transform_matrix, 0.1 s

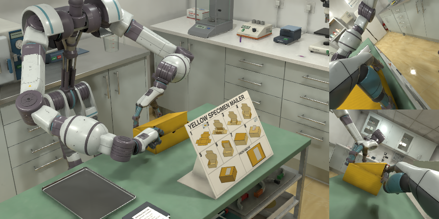R 738 -145 927, -15 56 -81, 4 83 56, 0, tips 44 96 117, 40 136 150, 8 50 80. L 563 -8 946, 10 -2 -99, 15 99 0, 119, tips 21 13 152, 30 -127 154, 6 -129 154. Base. Camera 1962 -1328 1905, -63 65 -42, 72 69 -2
right matrix: -0.987 0.043 -0.153 0.738 -0.051 0.826 0.562 -0.145 0.151 0.562 -0.813 0.927; gripper: 0.000; thumb: 0.044 0.096 0.117; index: 0.040 0.136 0.150; middle: 0.008 0.050 0.080
left matrix: -0.984 0.148 0.101 0.563 0.148 0.989 -0.015 -0.008 -0.102 0.000 -0.995 0.946; gripper: 0.119; thumb: 0.021 0.013 0.152; index: 0.030 -0.127 0.154; middle: 0.006 -0.129 0.154
base: 0.000 0.000 0.000

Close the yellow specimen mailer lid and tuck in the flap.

right matrix: -0.988 0.035 -0.153 0.749 -0.058 0.828 0.558 -0.145 0.146 0.560 -0.816 0.928; index: 0.042 0.134 0.150; middle: 0.007 0.050 0.080
left matrix: -0.984 0.144 0.102 0.564 0.143 0.990 -0.017 -0.008 -0.104 -0.002 -0.995 0.946; thumb: 0.020 0.013 0.151; index: 0.030 -0.129 0.154; middle: 0.004 -0.128 0.154
